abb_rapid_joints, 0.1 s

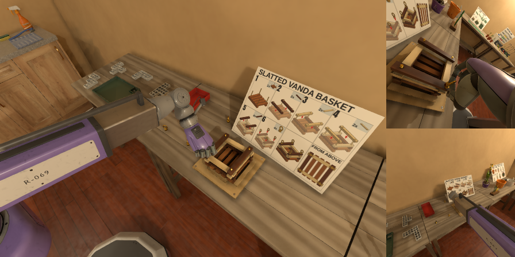R joints 15 79 136 -36 -85 103, 607 -265 880, 1 0 -100, -39 -92 -1, 0, tips 16 43 101, 21 50 101, 7 34 79, -9 30 72, -17 31 64. Torso joints 697. Base. Camera 262 -527 1485, 51 45 -73, 54 -83 -14
MoveAbsJ [15.2,79.2,135.8,-36.3,-85.4,102.9], vmax, fine, tool0;
g_MoveTo 0.0;
Set_thumb [15.6,43.3,101.2];
Set_index [21.3,49.8,100.9];
Set_middle [7.0,33.8,79.5];
Set_ring [-8.5,29.7,71.7];
Set_little [-17.5,30.9,63.7];
Set_torso [696.9];
Set_base [0.0,0.0,0.0];

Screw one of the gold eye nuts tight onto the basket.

MoveAbsJ [15.1,79.4,151.4,-35.7,-90.0,107.8], vmax, fine, tool0;
Set_thumb [17.6,44.3,101.3];
Set_index [20.3,48.8,98.9];
Set_middle [6.0,33.8,79.5];
Set_ring [-8.7,29.4,70.0];
Set_little [-16.6,31.2,64.1];
